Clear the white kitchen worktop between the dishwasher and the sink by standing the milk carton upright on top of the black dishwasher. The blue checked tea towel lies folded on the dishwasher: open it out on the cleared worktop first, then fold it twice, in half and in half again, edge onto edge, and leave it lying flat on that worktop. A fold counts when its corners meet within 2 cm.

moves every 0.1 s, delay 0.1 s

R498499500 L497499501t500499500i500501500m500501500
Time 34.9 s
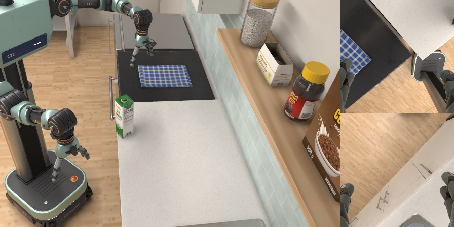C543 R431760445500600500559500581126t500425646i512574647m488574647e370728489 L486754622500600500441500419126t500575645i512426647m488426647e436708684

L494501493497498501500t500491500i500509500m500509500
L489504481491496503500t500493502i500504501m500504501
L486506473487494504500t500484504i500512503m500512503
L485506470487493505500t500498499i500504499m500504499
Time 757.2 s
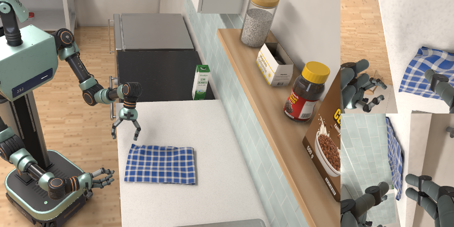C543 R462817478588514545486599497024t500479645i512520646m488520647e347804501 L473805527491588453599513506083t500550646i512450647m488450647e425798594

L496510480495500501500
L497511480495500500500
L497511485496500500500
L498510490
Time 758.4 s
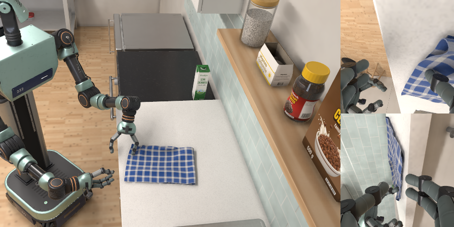C543 R462816478588514545486599497024t500479645i512520646m488520647e347804501 L472816515489583445599515504084t500550646i512450647m488450647e420800591

L499499503t500501499
L499499504
L500499505
L500499505
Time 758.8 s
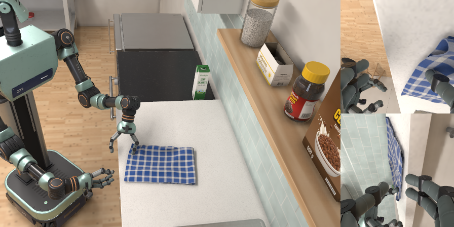C543 R462817478588514545486599497024t500479645i512520646m488520647e347804501 L472816515489583445599515504084t500551645i512450647m488450647e420800591

L499499505
L499499505
L500499505t500500501
L500499504
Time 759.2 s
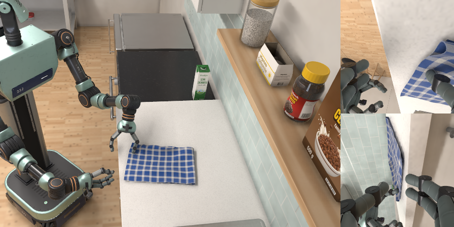C543 R462817478588514545486599497024t500479645i512520646m488520647e347804501 L472816517489583445599515504084t500551645i512450647m488450647e420801593

L499499503
Lt500499500
hold
hold
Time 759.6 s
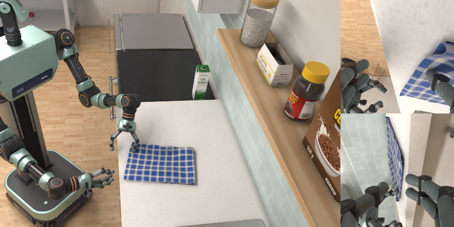C543 R462817478588514545486599497024t500479645i512520646m488520647e347804501 L472816518489583445599515504084t500551646i512450647m488450647e420801594

L499498501
L499496501
L499493501499500500500
L498490501
L496487503496500501500
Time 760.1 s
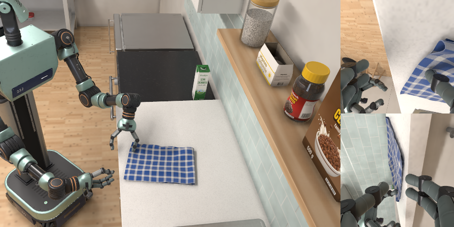C543 R462817478588514545486599497024t500479645i512520646m488520647e347804501 L472814519489583445599515504084t500551646i512450647m488450647e421801594

L495484504493500501500
L495482507490500502500
L494482508488500502500
L494485507490501502500
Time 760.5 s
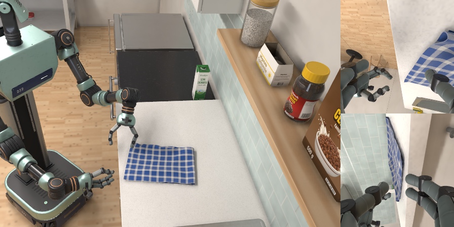C543 R462817478588514545486599497024t500479645i512520646m488520647e347804501 L470807520488576436598518502084t500551646i512450647m488450647e421802598

L495490504494501502500
L498494501497500501500
hold
L499499501
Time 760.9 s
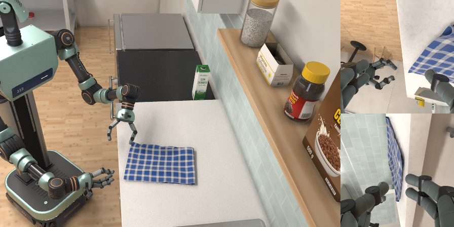C543 R462817478588514545486599497024t500479645i512520646m488520647e347804501 L469803521486570430598520500084t500551646i512450647m488450647e422804603

hold
hold
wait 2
L500500501
hold
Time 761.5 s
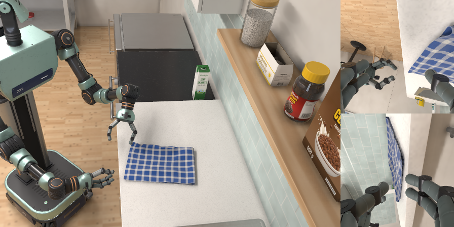C543 R462816478588514545486599497024t500479645i512520646m488520647e347804501 L469804521486570430598520500084t500551646i512450647m488450647e422804603

hold
hold
L500499504500499500500
L502500508500498500500
L504501513500497501500
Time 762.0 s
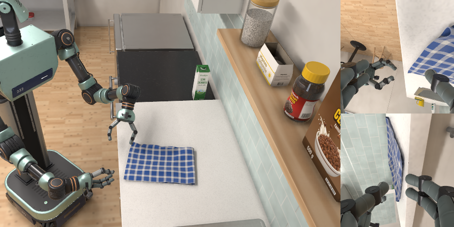C543 R462817478588514545486599497024t500479645i512520646m488520647e347804501 L469804522486570430598520501084t500551646i512450647m488450647e422804604

L506502518500496501500
L507503521500495501500
L507504521499495501500
L507507520500495501500
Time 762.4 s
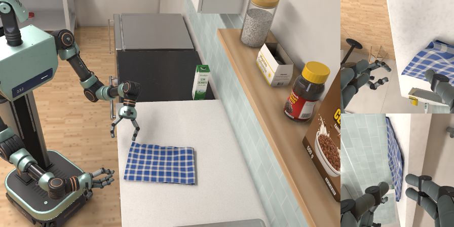C543 R462817478588514545486599497024t500479645i512520646m488520647e347804501 L472805529490570429597521507084t500551646i512450647m488450647e424806612

L506509518500495500500
L505509516500496500500
L504509514500497500500
L503506510500498500500
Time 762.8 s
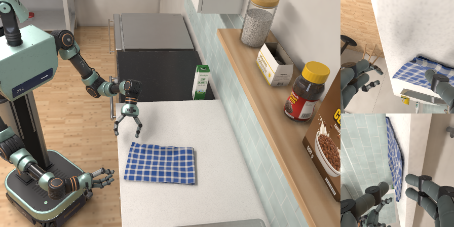C543 R462817478588514545486599497024t500479645i512520646m488520647e347804501 L475809537494570429597522514084t500551646i512450647m488450647e424807622

L502504507500498500500
hold
hold
hold
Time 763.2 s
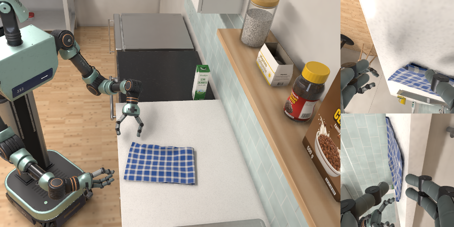C543 R462817478588514545486599497024t500479645i512520646m488520647e347804501 L477811540496570428596522516084t500551646i512450647m488450647e424807627

hold
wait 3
R497499504500501500500
R494499509
R490500517500501500500
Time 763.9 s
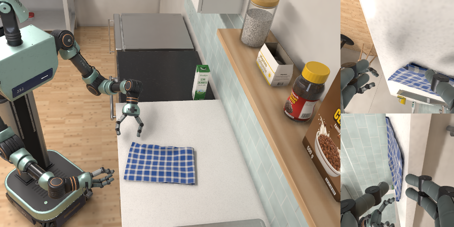C543 R461817479589514544486599497024t500479645i512520646m488520647e346805502 L477811540496570428596522516084t500551646i512450647m488450647e424807627

R487499523500502500500
R485499527500503500500
R484499529
R484500528500502500500
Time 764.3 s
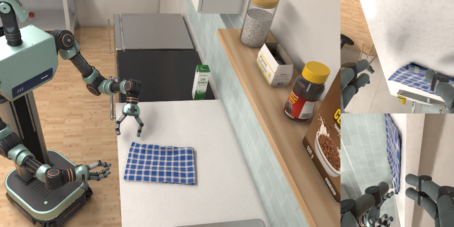C543 R456817489590515541485599497024t500479645i512520646m488520647e340811511 L477811540496570428596522516084t500551646i512450647m488450647e424807627

R486500525500502500500
R489499518
R493499511500501499500
R496500506
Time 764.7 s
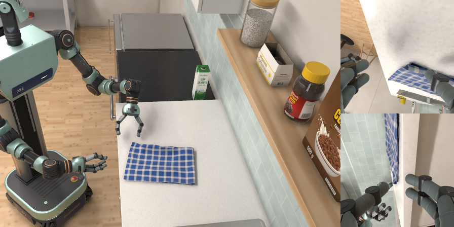C543 R451817499591515538485599497024t500479645i512520646m488520647e333815522 L477811540496570428596522516084t500551646i512450647m488450647e424807627

R498499502
hold
hold
hold
R498499496500501500500
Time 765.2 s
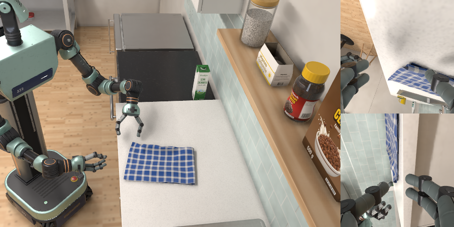C543 R450817499591514538485599498024t500479645i512520646m488520647e332816524 L477811540496570428596522516084t500551646i512450647m488450647e424807626

R496499491500502500500
R494499484500504500500
R492499478500505500500
R491499474500506500500
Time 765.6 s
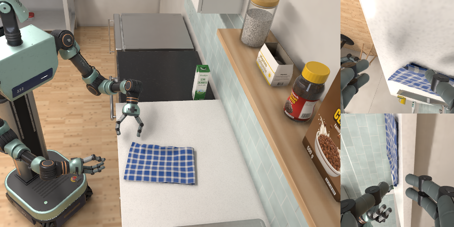C543 R449817494593515534485599498024t500479645i512520646m488520647e331816522 L477811540496570428596522516084t500551646i512450647m488450647e424807627

R490499472500507500500
R490499473500507500500
R491499477500506499500
R494499483500504499500
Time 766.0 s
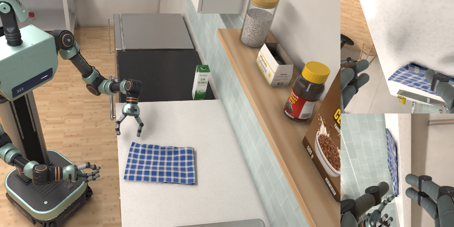C543 R445817482596515525485599500024t500479645i512520646m488520647e325816515 L477811540496570428596522516084t500551646i512450647m488450647e424807627

R496499488500503500500
hold
R498499499
hold
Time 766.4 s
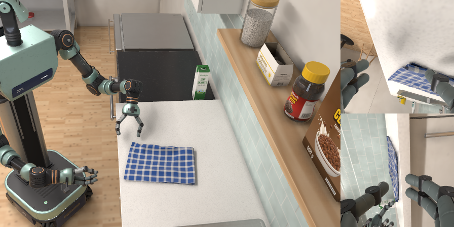C543 R443817477597514522485599500024t500479645i512520646m488520647e323816512 L477811540496570428596522516084t500551646i512450647m488450647e424807627

hold
L501496496
L503492490501499500500
L507488481502498500500
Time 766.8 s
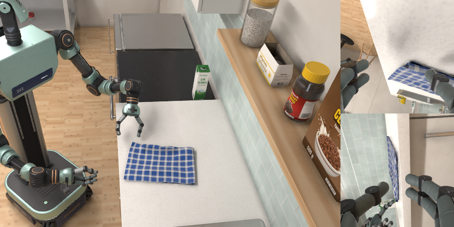C543 R443817478597515522485599500024t500479645i512520646m488520647e323816512 L477810539496570428596522517084t500551646i512450647m488450647e424807626

L510486474502497501500
L512487469502497501500
L513491466502496500500
L513495463503495500500
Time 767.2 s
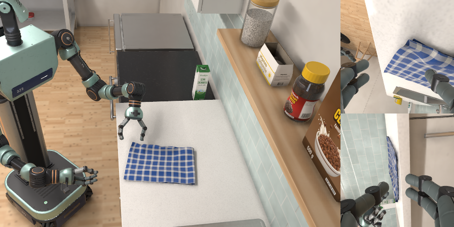C543 R443817477597515522485599500024t500479645i512520646m488520647e323816512 L482806527498572431595523521084t500551646i512450647m488450647e427803611

L515499460503495500500
L515502460502495500500
L515503460502495501500
L516503461502495501500
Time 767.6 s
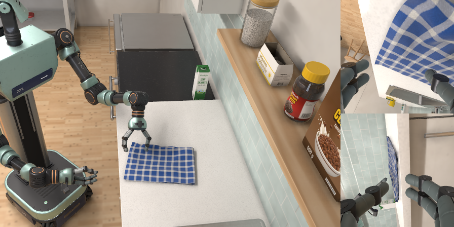C543 R443817477597515521485599500024t500479645i512520646m488520647e323816512 L489806509502575433593523529084t500551646i512450647m488450647e429795593

L515503463502496500500
L513505470502497500500
L510507478501497499500
L506508486
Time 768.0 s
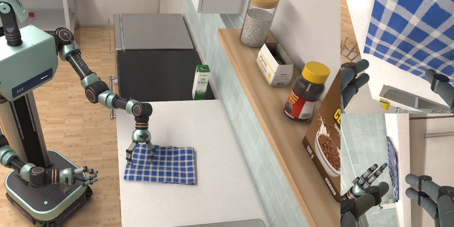C543 R443817477597515521485599500024t500479645i512520646m488520647e323816512 L495809493504577436591523534084t500551646i512450647m488450647e433782581

L504509491
L503507495
R500499501 L502506498
L501505500
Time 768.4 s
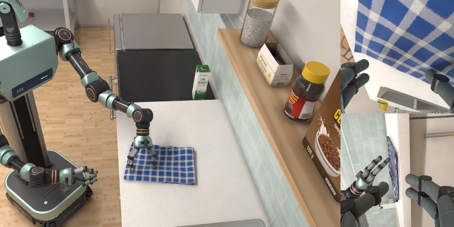C543 R443817477597515522485599500024t500479645i512520646m488520647e323816512 L497813489505577436591523535084t500551646i512450647m488450647e434777579

L500504501
hold
L499501501
hold
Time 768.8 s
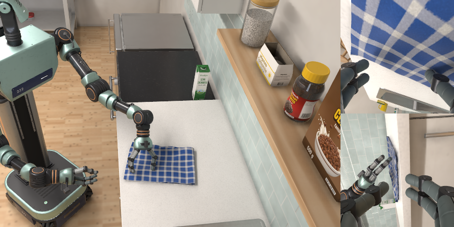C543 R443817477597514522485599500024t500479645i512520646m488520647e323816512 L498815489506577436591523535084t500551646i512450647m488450647e434777579

L500499502
L501498502
L502498502
L502499502
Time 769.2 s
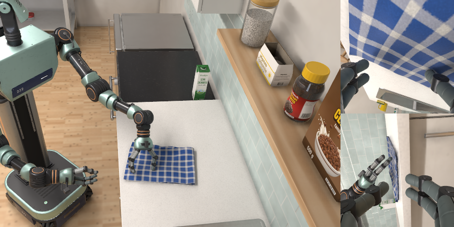C543 R443817477597514522485599500024t500479645i512520646m488520647e323816512 L498815489506577436591522535084t500551646i512450647m488450647e434777579

L502499503
L502499503
L502499502
hold
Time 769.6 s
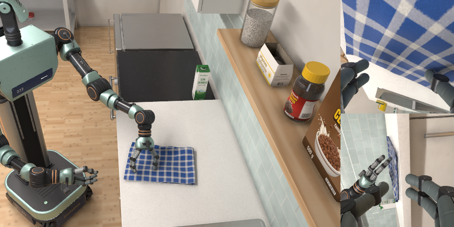C543 R443817477597514522485599500024t500479645i512520646m488520647e323816512 L500815490506577436591522535084t500551646i512450647m488450647e435776579

L500498502
hold
hold
hold
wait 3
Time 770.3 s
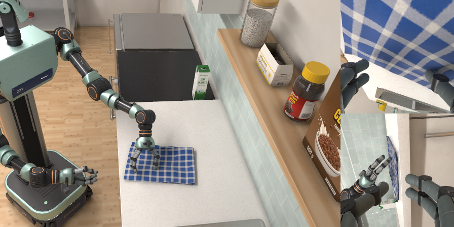C543 R443817477597514522485599500024t500479645i512520646m488520647e323816512 L500815490506577436591522535084t500551646i512450647m488450647e436775579

hold
L498499501
L498500501
hold
L499500501
hold
L500499502
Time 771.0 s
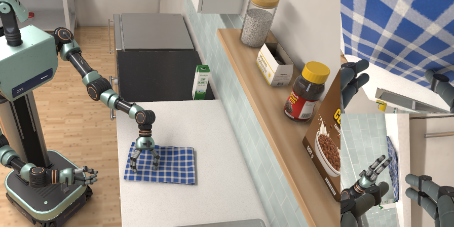C543 R443817477597514522485599500024t500479645i512520646m488520647e323816512 L500815490506577436591523535084t500551646i512450647m488450647e436775579

L501498502
L501498502
L502499502t500501500
L502499502
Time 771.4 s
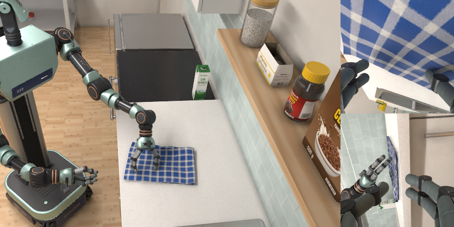C543 R443817477597514522485599500024t500479645i512520646m488520647e323816512 L501815490506577436591522535084t500551646i512450647m488450647e436775579

L502499502
L501499503
hold
L500499502
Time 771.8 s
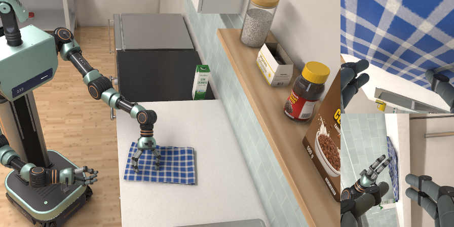C543 R443817477597514522485599500024t500479645i512520646m488520647e323816512 L502815491506577436591522535084t500551646i512450647m488450647e437773579

hold
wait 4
L499499501
L499500501
hold
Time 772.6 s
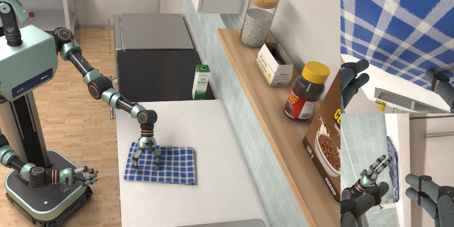C543 R443817477597514522485599500024t500479645i512520646m488520647e323816512 L502815491506577436591522535084t500551646i512450647m488450647e437773579

L499499502
L500499502
L502499502
L502499502
L502499503
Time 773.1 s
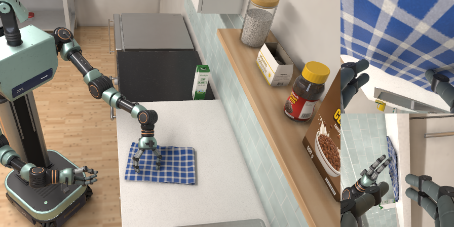C543 R443817477597514522485599500024t500479645i512520646m488520647e323816512 L503815491506577436591522535084t500551646i512450647m488450647e438772579

L501499503
L501499502
hold
L500499502
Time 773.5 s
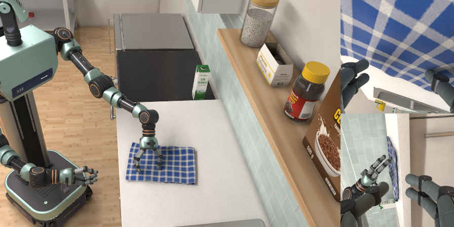C543 R443817477597514522485599500024t500479645i512520646m488520647e323816512 L504816491506577436591522535084t500551646i512450647m488450647e439771579

hold
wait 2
L499498501
L499496501t500501499
L498494501
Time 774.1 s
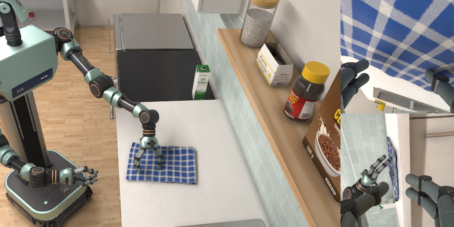C543 R443817477597514522485599500024t500479645i512520646m488520647e323816512 L504815491506577436591522535084t500551646i512450647m488450647e439771579

L498491501
L495490501t500500501
L493488501500499499500
L491487502
